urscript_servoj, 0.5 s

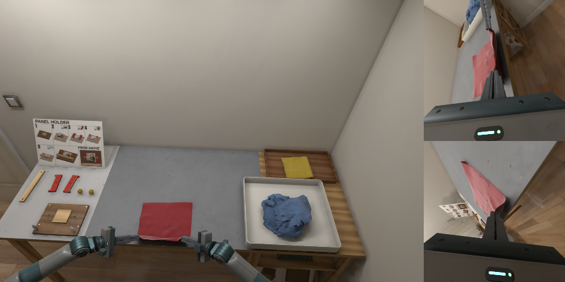R joints 29 47 -40 129 -122 51 -50, 552 -92 62, 45 72 -52, -75 -1 -67, 2. L joints 30 58 -44 129 -115 41 -53, 548 147 62, 47 -72 -52, -75 0 -66, 2. Torso joints 639. Base. Camera -60 -236 1349, 71 3 -70, 5 -100 2
servoj([0.5104, 0.8255, -0.7048, 2.2521, -2.1309, 0.8895, -0.8762]) # right
rq_move(251) # right
servoj([0.5284, 1.0187, -0.7651, 2.2461, -2.0144, 0.7151, -0.9224]) # left
rq_move(251) # left
set_torso([0.639])
set_base([0.000, 0.000, 0.0000])

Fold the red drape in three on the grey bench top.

servoj([0.7519, 0.7423, -0.7427, 2.0603, -1.8387, 1.1589, -0.7650]) # right
rq_move(255) # right
servoj([0.7760, 0.9246, -0.8068, 2.0556, -1.6899, 1.0305, -0.8630]) # left
rq_move(255) # left
set_base([0.000, 0.000, 0.0001])
